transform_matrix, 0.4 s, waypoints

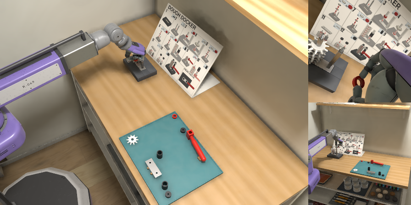R 733 -121 159, -7 3 -100, 93 -37 -7, 2, tips 18 31 104, 19 63 104, 7 33 76, -8 29 69, -17 31 61. Base. Camera 29 -940 1172, 45 44 -78, 70 -71 0
matrix: 0.366 0.928 -0.067 0.733 0.931 -0.365 0.026 -0.121 0.000 -0.072 -0.997 0.159; gripper: 0.002; thumb: 0.018 0.031 0.104; index: 0.019 0.063 0.104; middle: 0.007 0.033 0.076; ring: -0.008 0.029 0.069; little: -0.017 0.031 0.061
base: 0.000 0.000 0.000

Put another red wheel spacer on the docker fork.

matrix: 0.264 0.962 -0.065 0.790 0.965 -0.262 0.027 -0.057 0.009 -0.070 -0.998 0.165; gripper: 0.000; thumb: 0.018 0.032 0.103; index: 0.019 0.059 0.103; ring: -0.009 0.029 0.067; little: -0.016 0.031 0.062
